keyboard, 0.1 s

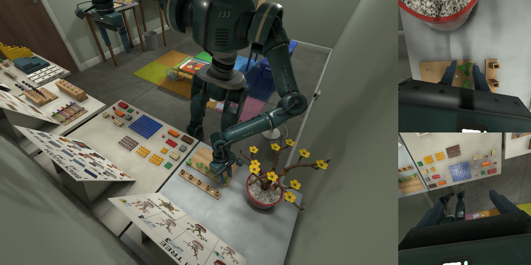R -332 325 741, 0 100 0, -83 0 56, 110. L 125 737 366, 23 94 -25, -75 0 -66, 38. Base. Camera 779, 0 76 65, 100 -1 0

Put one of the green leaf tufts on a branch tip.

L> d1 f4
